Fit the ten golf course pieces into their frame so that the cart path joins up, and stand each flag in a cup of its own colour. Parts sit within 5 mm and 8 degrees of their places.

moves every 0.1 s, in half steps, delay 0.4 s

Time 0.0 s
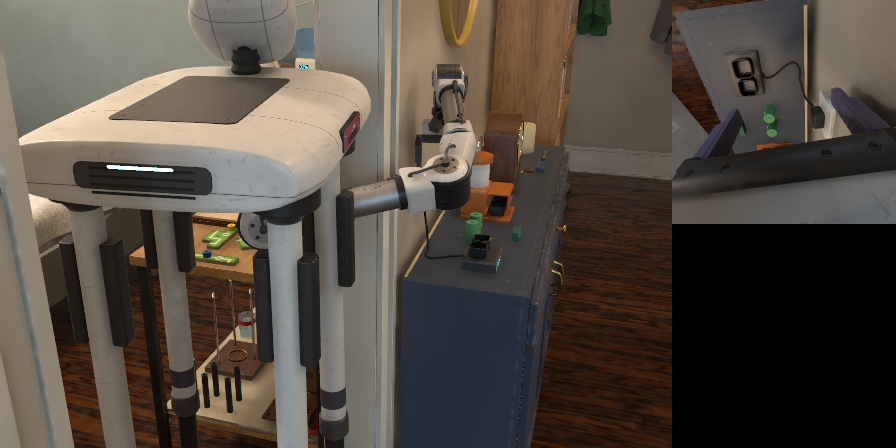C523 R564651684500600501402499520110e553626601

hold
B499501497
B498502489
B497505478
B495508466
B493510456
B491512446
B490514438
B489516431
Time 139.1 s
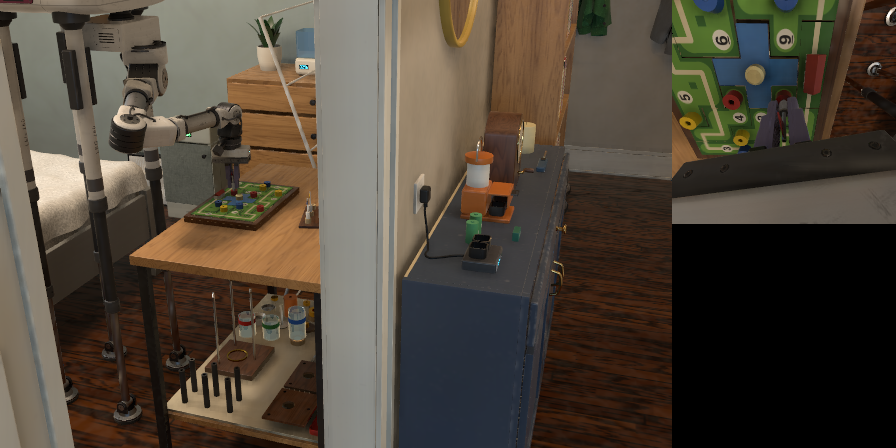C523 R418701807500600501400500509011e359637737

hold
hold
hold
R500502500
hold
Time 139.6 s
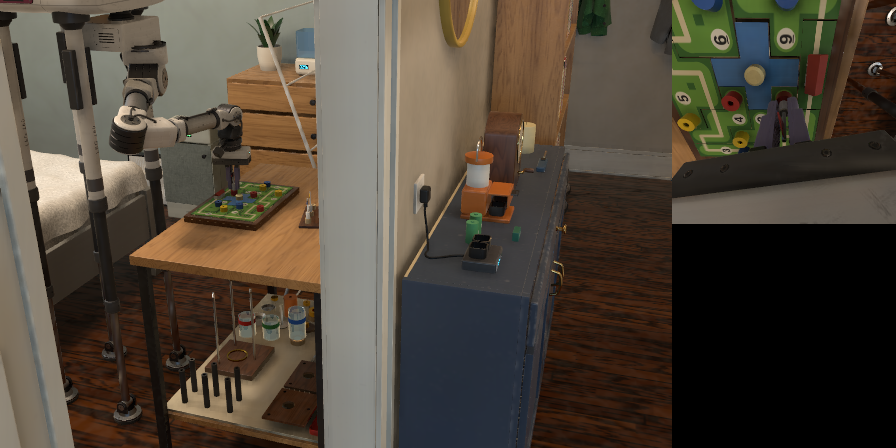C523 R418702807500600501400500509011e359638737

R500504500
hold
R500500500
hold
hold
hold
hold
hold
R500500500500500500514
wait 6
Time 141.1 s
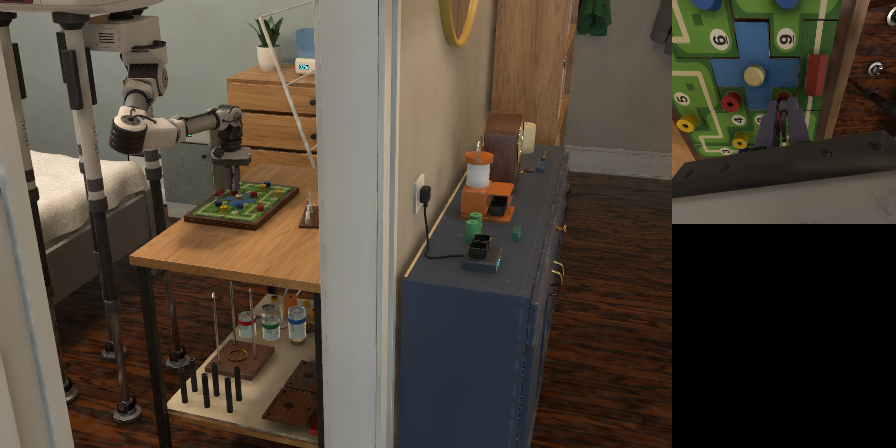C523 R418702807500600501400500509011e359638737

hold
R500498507
R500494517
R503492527
R507492529
R508494530
R512494528
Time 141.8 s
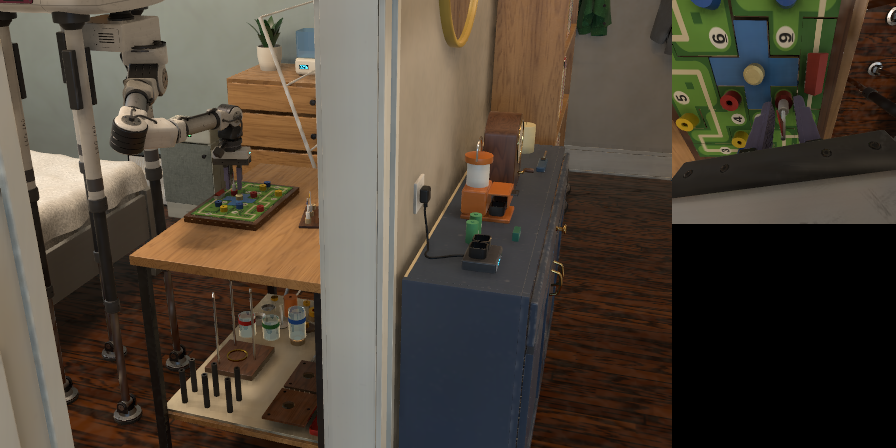C523 R418702808500600501400500509025e360638737

R515494527
R513496524
R507498515
hold
hold
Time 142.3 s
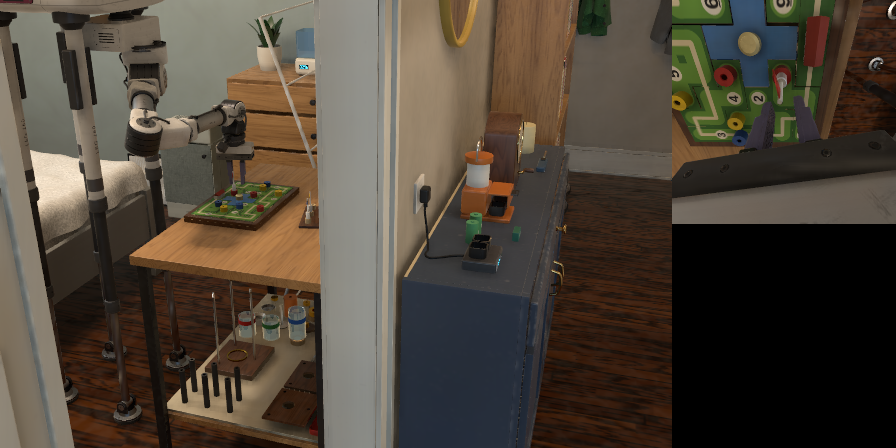C523 R420700815500600501400500509025e369640739

hold
R511498495500500500508
R518494491
R530488485
R542484478
R555480470
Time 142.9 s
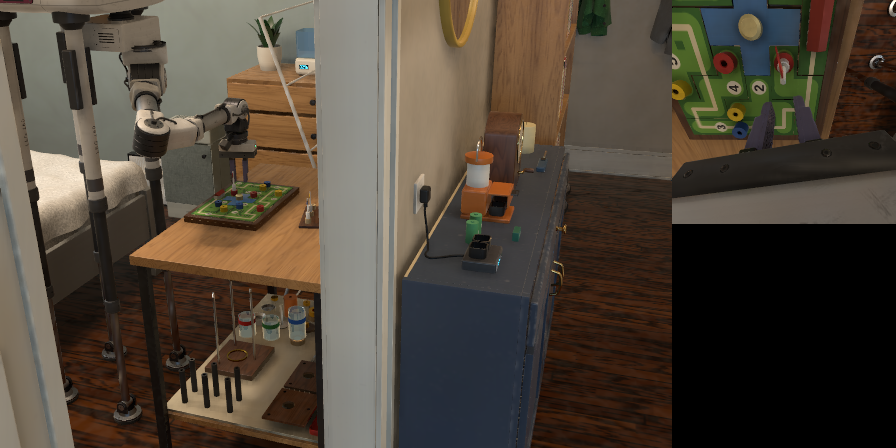C523 R421700818500600501400500509025e374641740

R564478464
R568476462
R567478459
R564480454
R561482450
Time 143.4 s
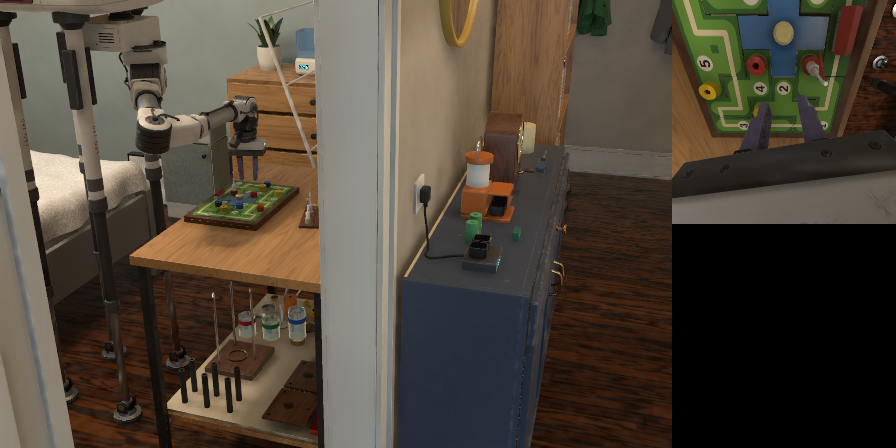C523 R431696813500600501400499509033e376639740

R560484445e510480500
R558486441e508478499
R553488437
R551488438
R552490436
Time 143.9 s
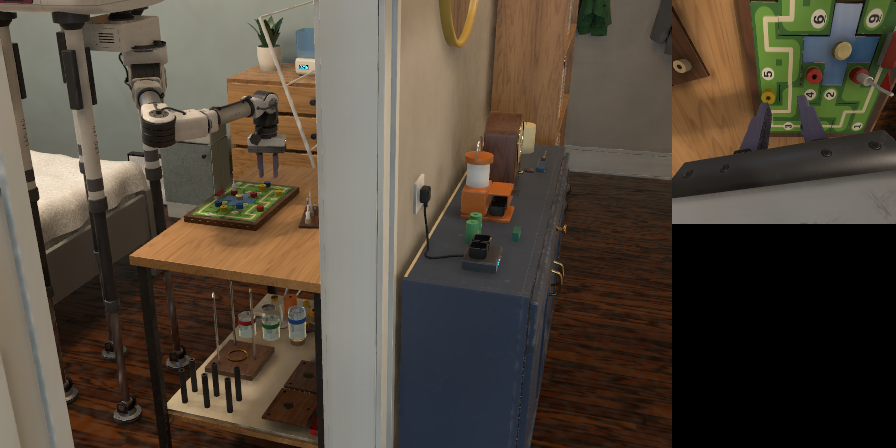C523 R447691801499600501400499509033e380635740

R556492437
R560494442
R562496443e530486509
R562504446e535488512
R557514450
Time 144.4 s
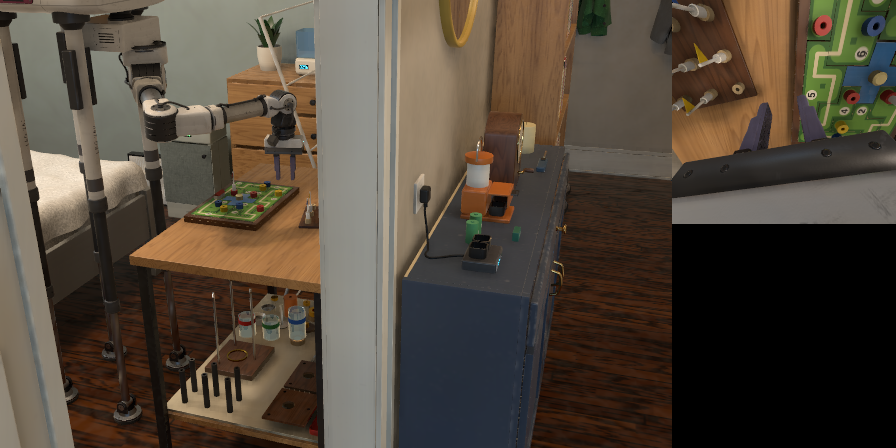C523 R462688785499600501400499509033e382631741

R536538469
R515562486
R502568497
R498558499
R499546502e498516503
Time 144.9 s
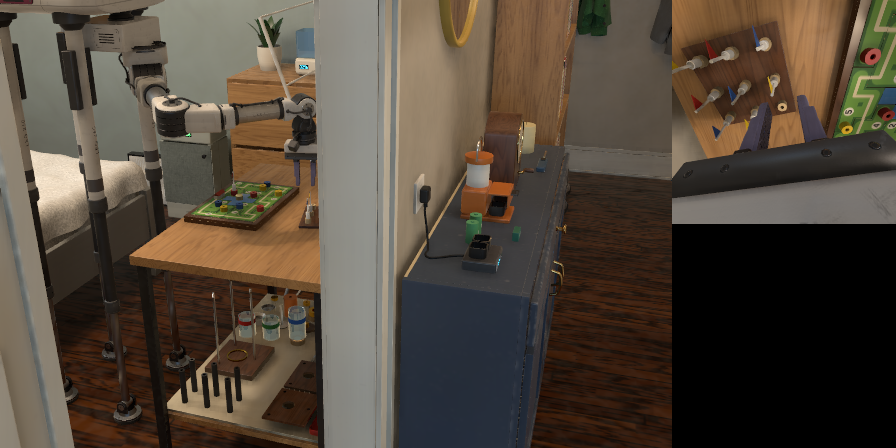C523 R477688771499600502400499509033e390629743

R499536502
R499524502
R499516502
hold
R500502500
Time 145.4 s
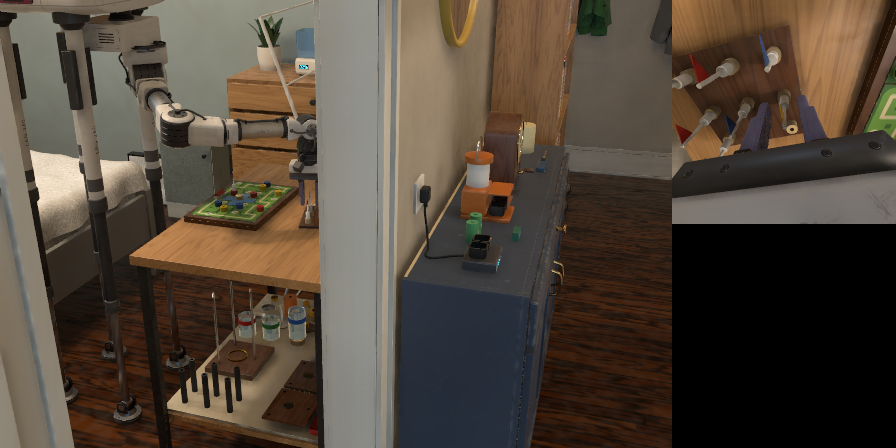C523 R479703769499600501400499509033e391637745

hold
hold
R500500500500500500496
hold
hold
R500500500500500500496
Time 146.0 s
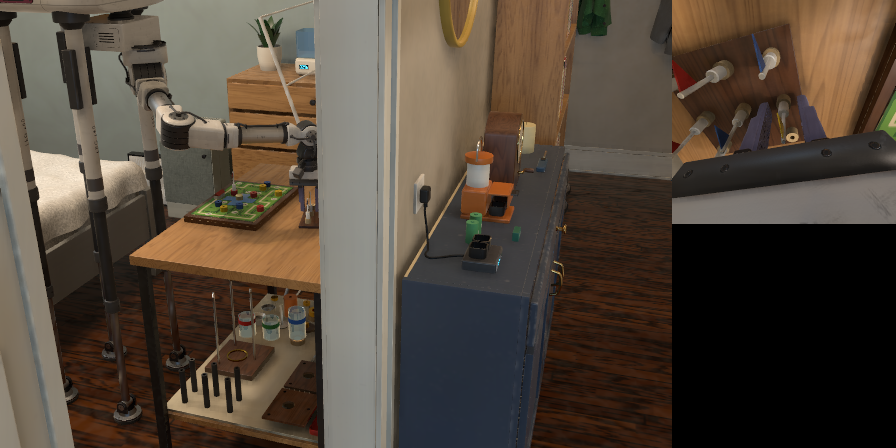C523 R479706769500600501400500509033e391638745

hold
R500500500500500500496
hold
R500500500500500500496
hold
R500500500500500500496
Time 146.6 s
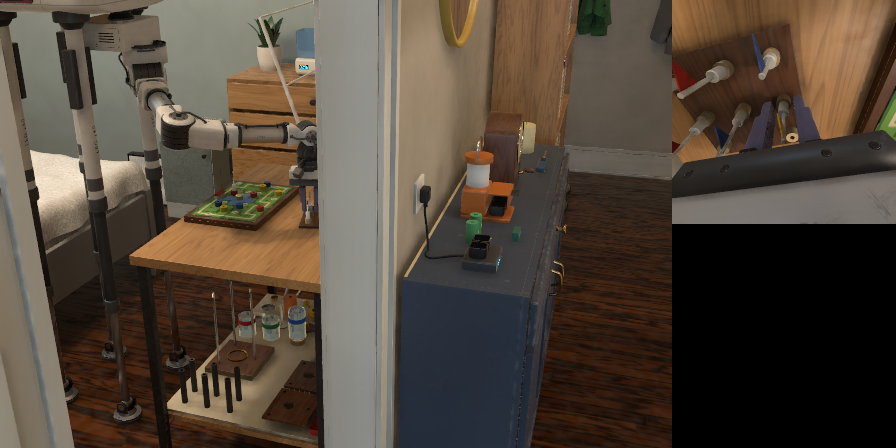C523 R479706769500600501400500509025e391638745

hold
R500500500500500500497
hold
R500500500500500500497
hold
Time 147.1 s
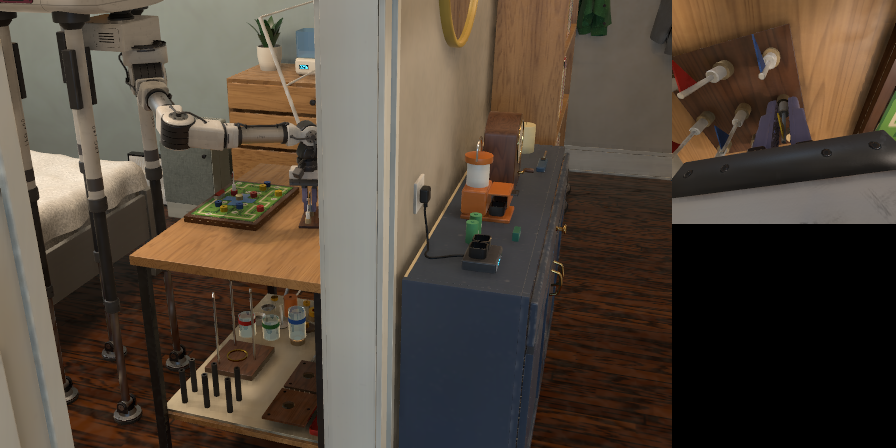C523 R479706769500600501400500509013e391638745

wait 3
R500492500
R500484500
R500472500
R498466499
R488462499
R473466501
R450476502e458488480
R433490502e441494476
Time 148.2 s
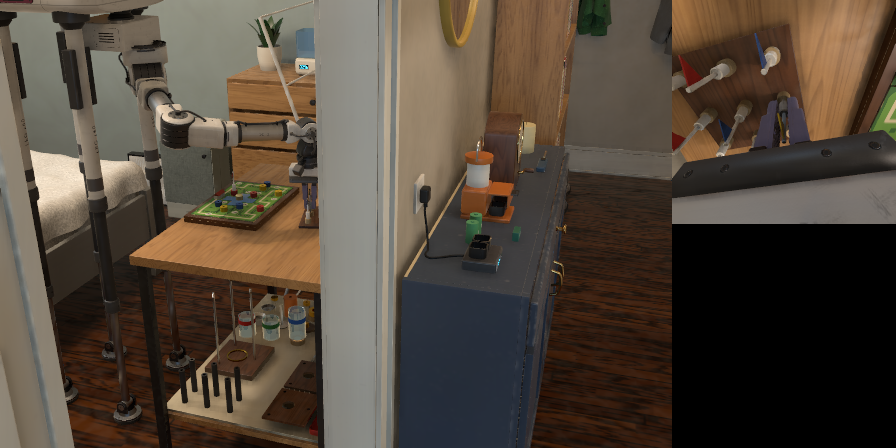C523 R479703769500600501400500509011e391637745

R423498502e433500478
R422502504e430502481
R422500507e431502484
R422502507e431502486
R422500504
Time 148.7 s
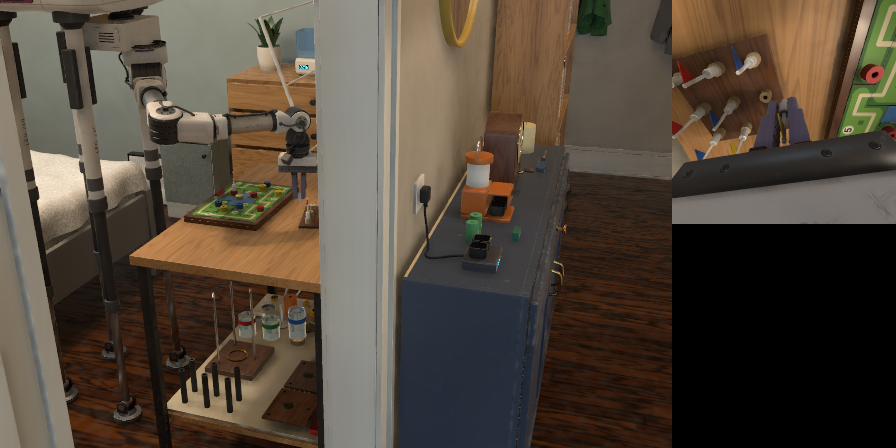C523 R469696769500600501400500509011e383634741

R424498501
R424498501
R422498500
R424498501
R428498501e430492502
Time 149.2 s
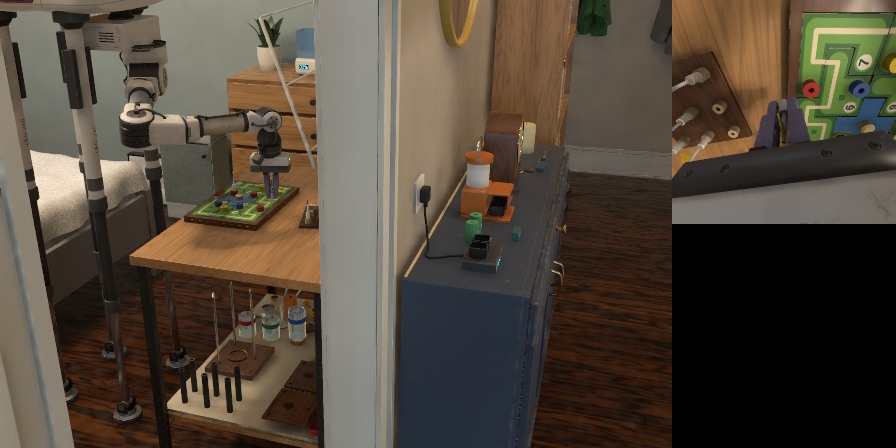C523 R449696771500600501400500509011e364634737

R433500502e436490504
R440502502e439492507
R450502502
R457502502
R467508502
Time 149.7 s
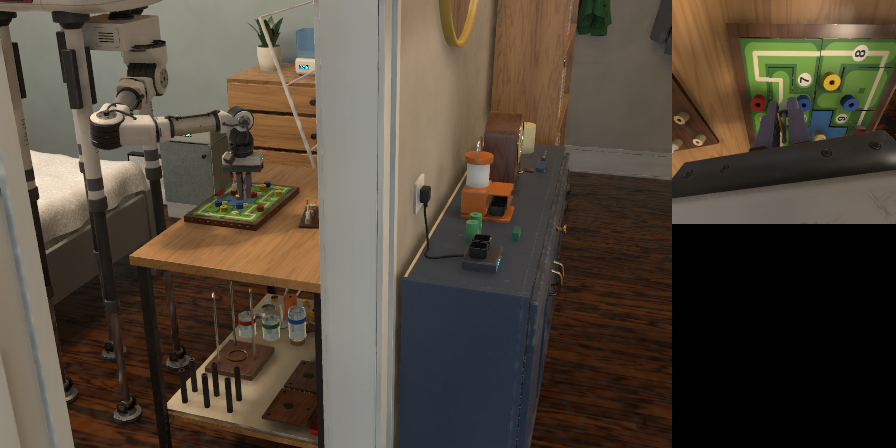C523 R429696771500600501400500509011e345634737

R476512500
R486512500
R491508499
R497504500
R499502502
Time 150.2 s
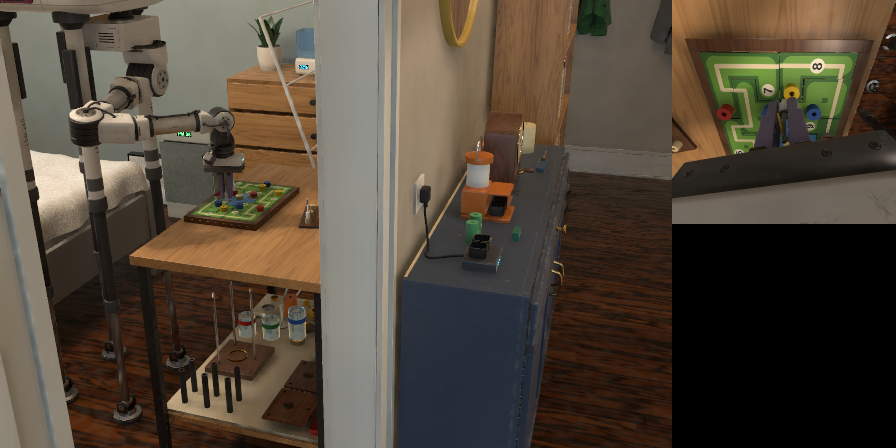C523 R417696771500600501400500509011e331633739

hold
hold
hold
R501502498
R501504498
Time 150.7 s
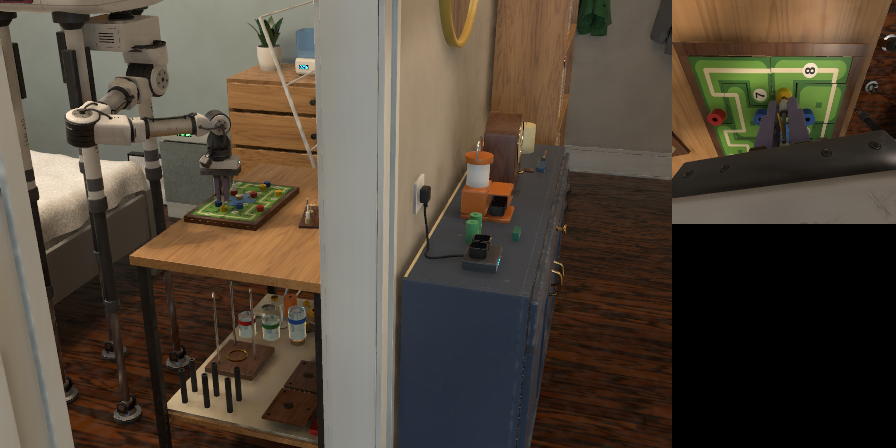C523 R414698772500600501400500509011e329634740

R500504500
R500504500
R500506500
R500508500
R499508502
R500508500
R500508500
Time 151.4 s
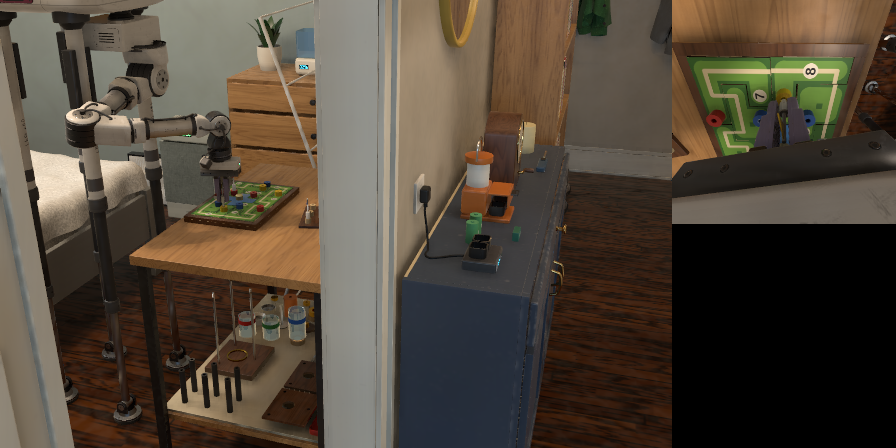C523 R415699771500600501400500509011e329634740

R500508500
R500506500
R500504500
R500504500
R500504500
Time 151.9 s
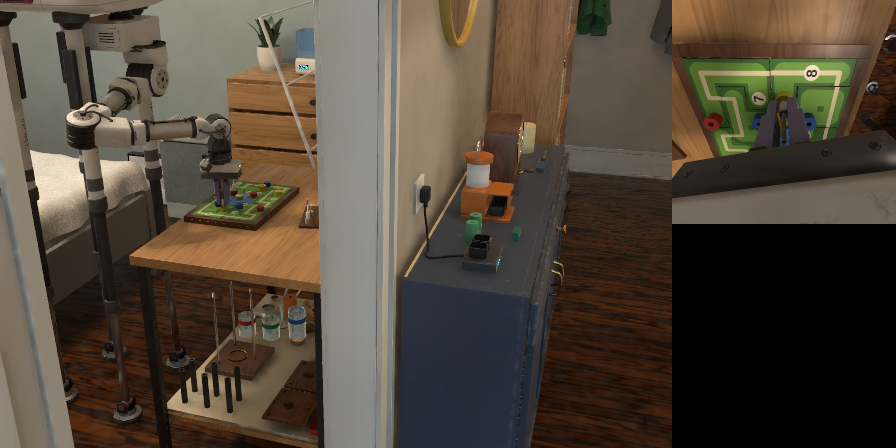C523 R414701771500600501400499509011e329635740

hold
R500500500
hold
hold
hold
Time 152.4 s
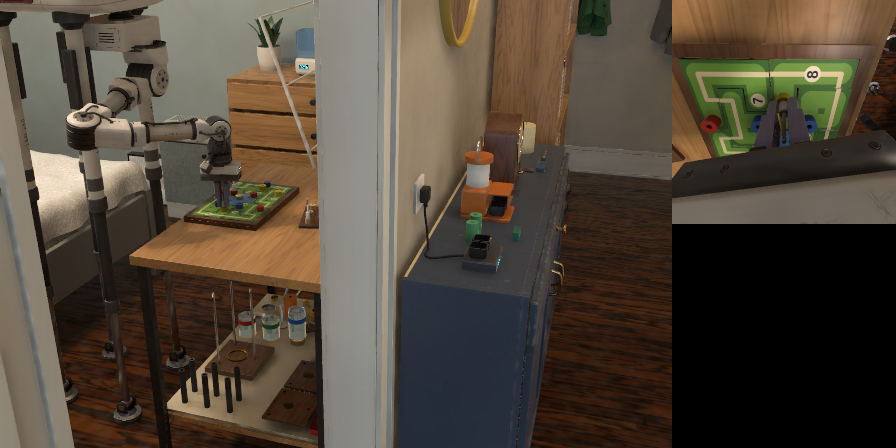C523 R414703772500600501400500509011e329636740

hold
hold
R500500500500500500522
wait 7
R500492500
R500480500
R500464500
R502452501
R503436500
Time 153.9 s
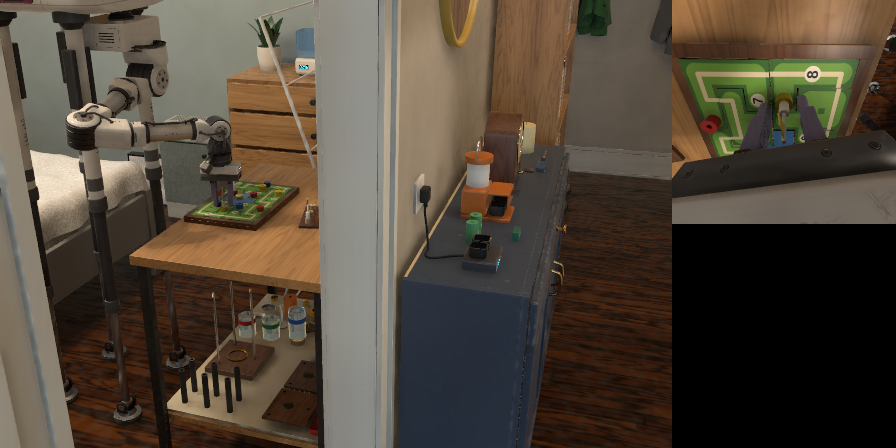C523 R414703772500600501400500509033e329636740

R507428497
R523440492
R546460486
R566484482
R574498481
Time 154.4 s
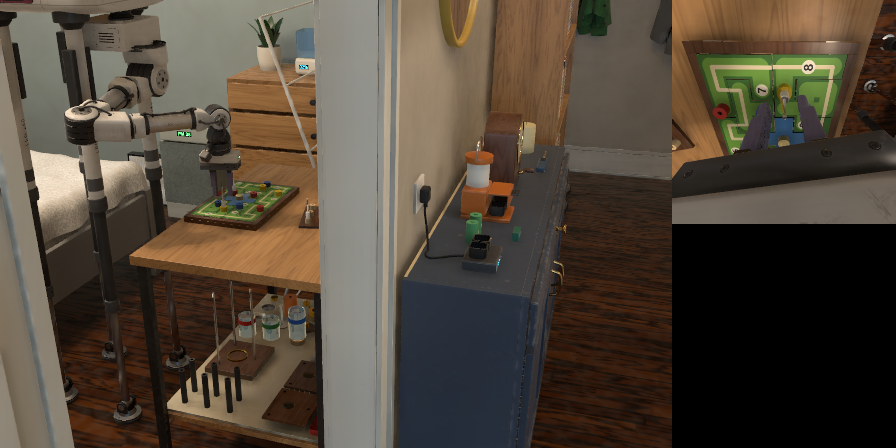C523 R415692772500600501400500509033e329631739

R576506482e572498491
R576506482e572496494
R579508482e573498497
R580508483e570502500
R580504480e568500504
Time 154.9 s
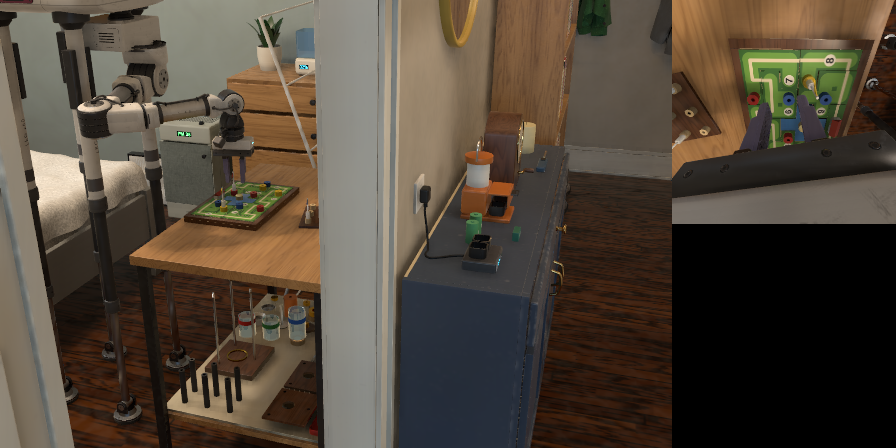C523 R427683768499600501400499509033e342627736

R578506479e569500506
R578506479
R580506480
R580504480
R580504480
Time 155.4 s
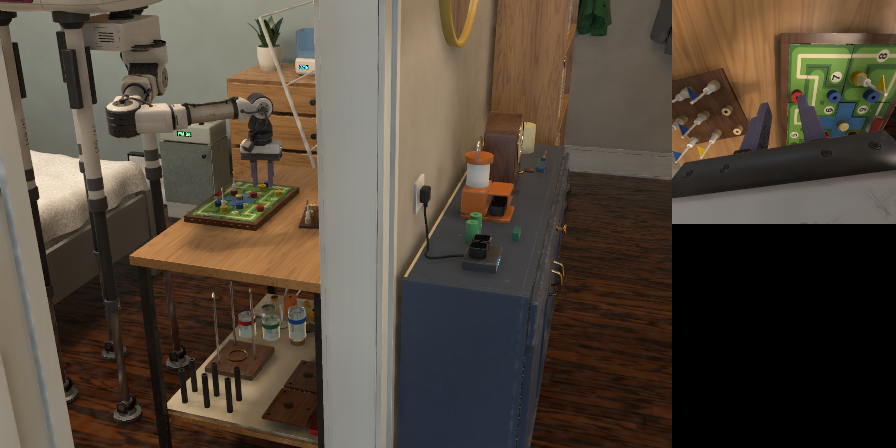C523 R447685763499600501400499509033e361627736

R578510479e567496520
R570522480
R544542486
R516562494
R501564498
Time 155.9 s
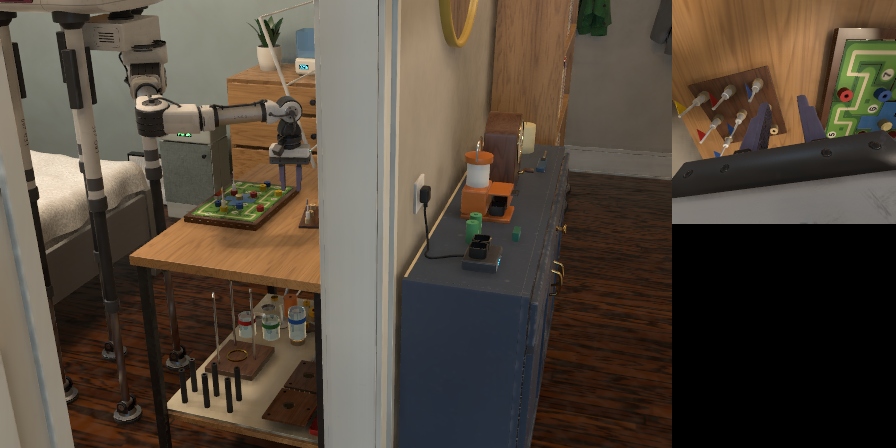C523 R468686758499600502400499509033e379628739

R500556500
R500544500e500516503
R499534502
R499522502
R500514500
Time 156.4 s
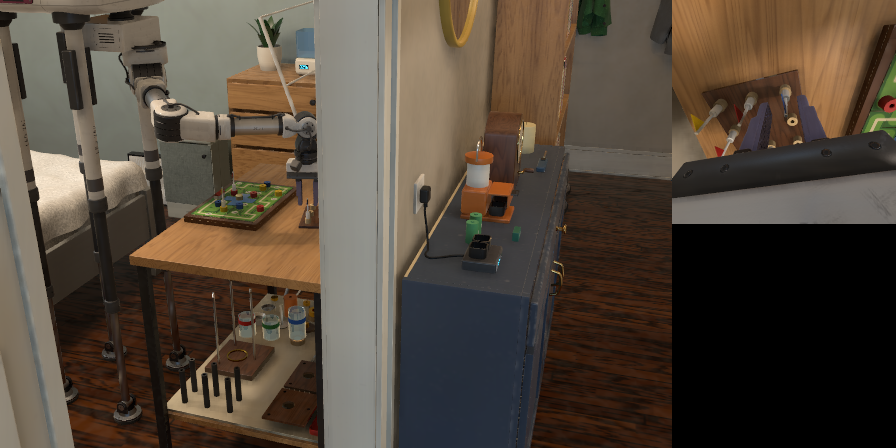C523 R478698755499600501400499509033e388633743

hold
hold
hold
R497502500500500500496
R496502502
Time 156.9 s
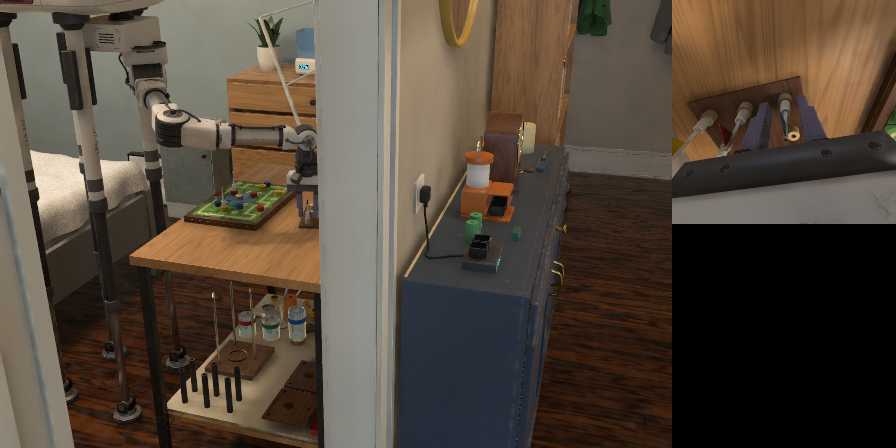C523 R478706755500600501400500509033e388636744

hold
hold
R500500500500500500496
R500500500500500500496
R500500500500500500496
R500500500500500500496
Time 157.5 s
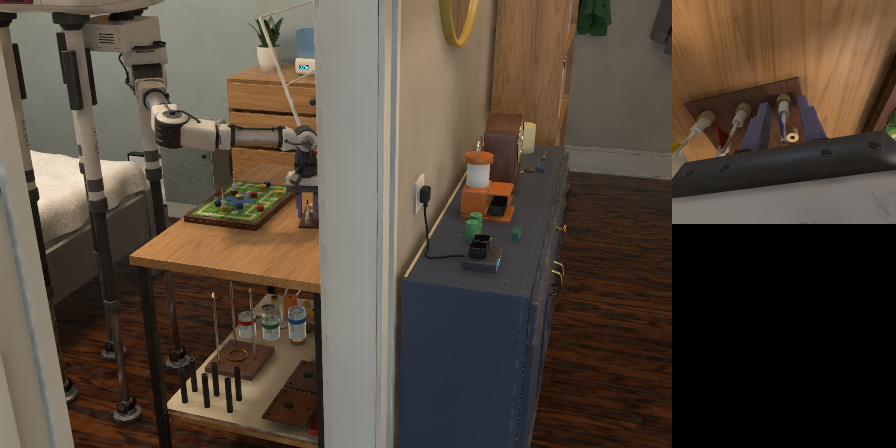C523 R477706755500600501400500509031e388636743

R500500500500500500496
R500500500500500500496
R500500500500500500496
R500500500500500500496
R500500500500500500496
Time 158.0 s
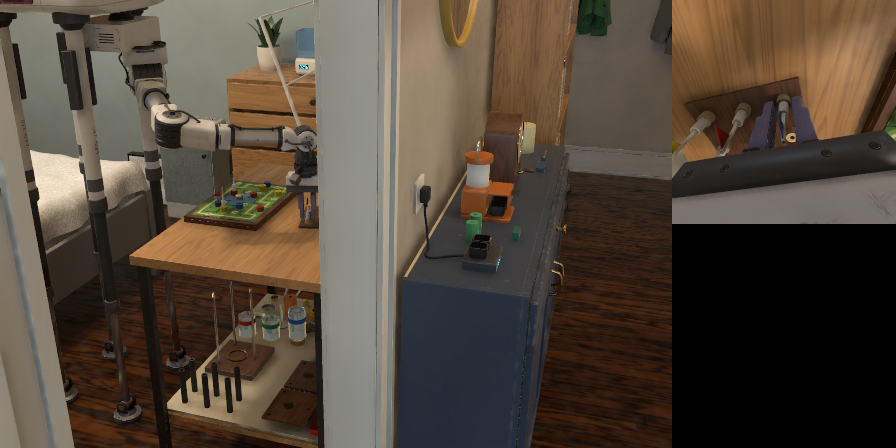C523 R477706755500600501400500509021e388636743

R500500500500500500497
R500500500500500500497
hold
hold
hold
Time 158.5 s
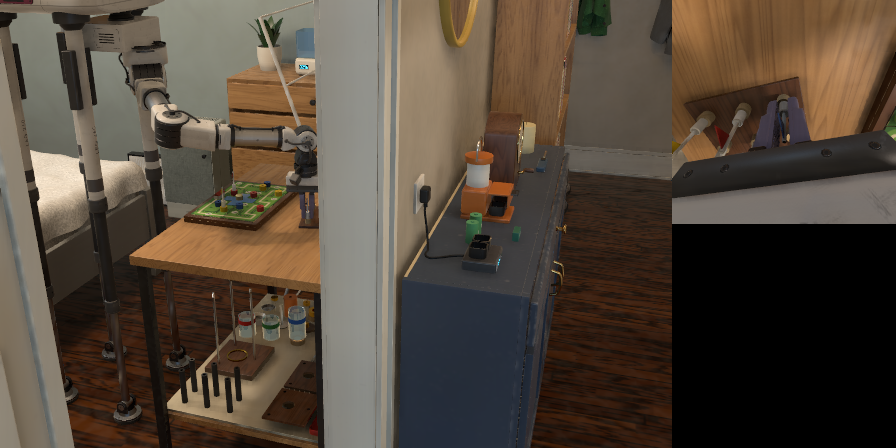C523 R477706755500600501400500509011e388636743

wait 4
R500492500
R500484500
R500474500
R498466503
R487460508
R471462517
R453476526e460486484
R438492533e451494483
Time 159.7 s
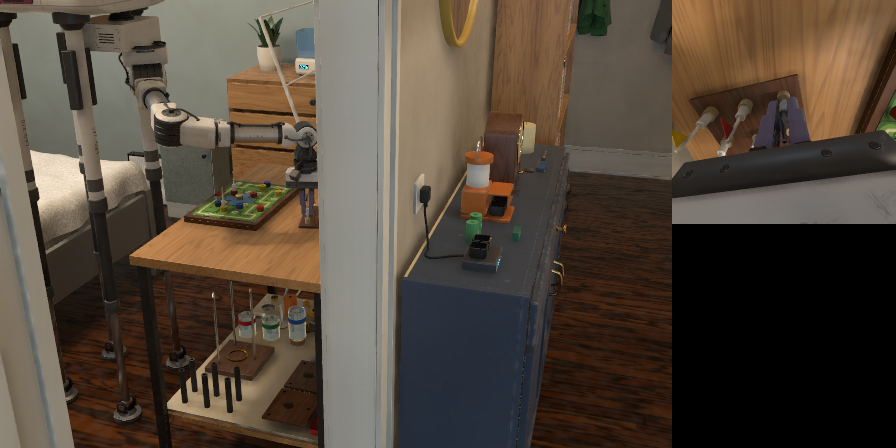C523 R477702755500600501400500509011e387635743

R429502536e444500483
R427504539
R428500540
R431498540
R429500539
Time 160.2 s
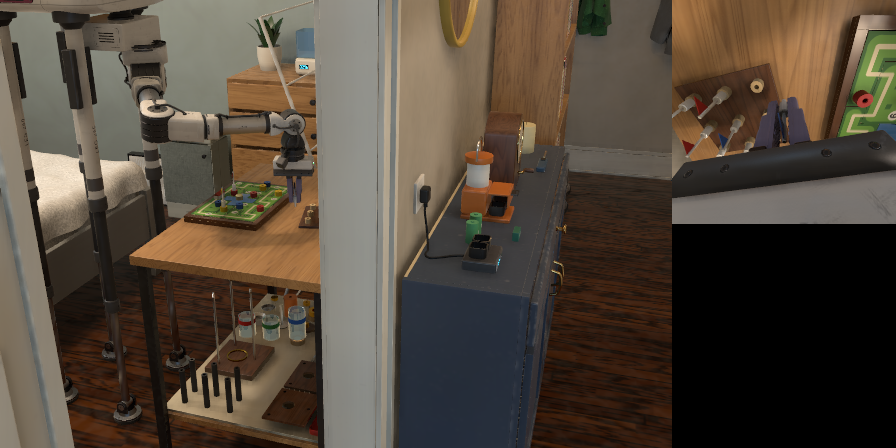C523 R467696761500600501400500509011e380632740

R428502537e449500493
R429502536e449498496
R430500534e451498497
R429500536
R428500533
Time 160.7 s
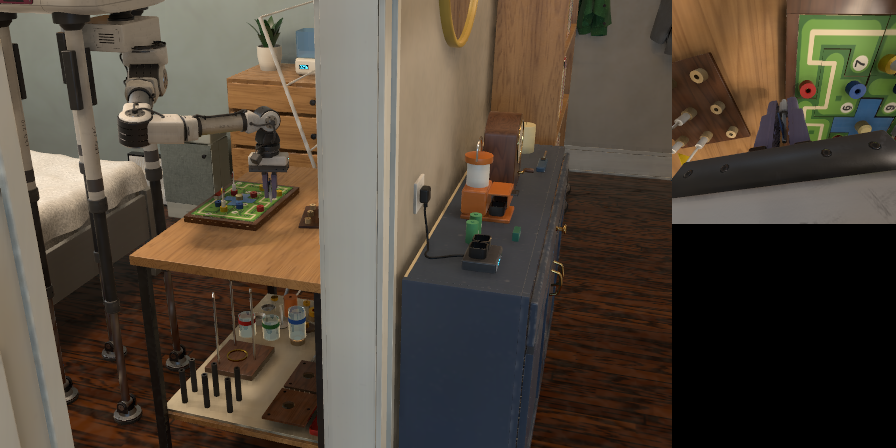C523 R448696772500600501400500509011e365634737

R428498526
R430498517
R435500509
R439500504
R447502502
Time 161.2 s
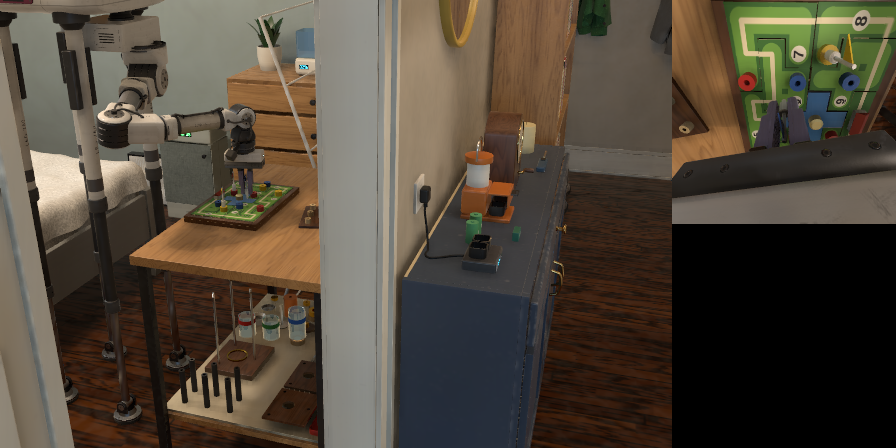C523 R429696781500600501400500509011e351634736

R456502501
R467506499
R474510499
R484510499
R491508499
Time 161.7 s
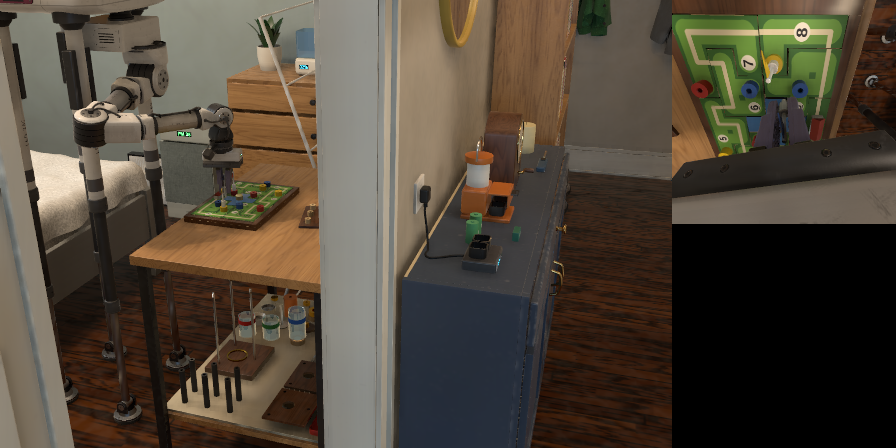C523 R414696783500600501400500509011e335633738

hold
R498502499
hold
hold
hold
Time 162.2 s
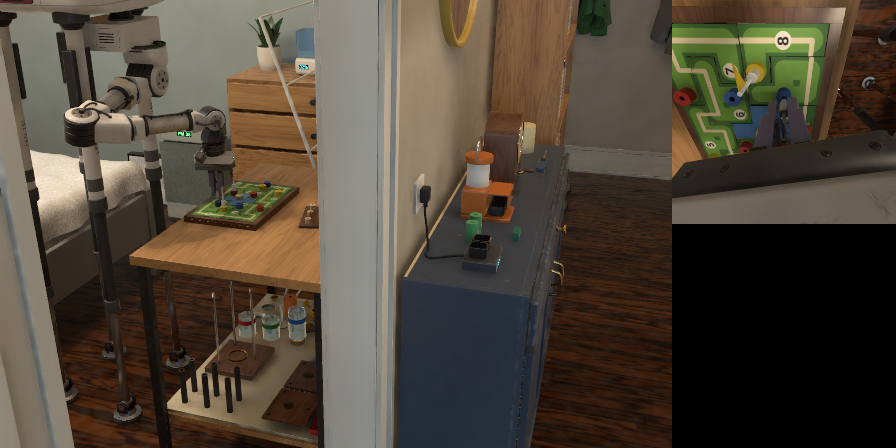C523 R409698782500600501400500509011e328633740

R503502500
hold
R502504501
R500504500
R500506500
R500508500
R500508500
R500508500
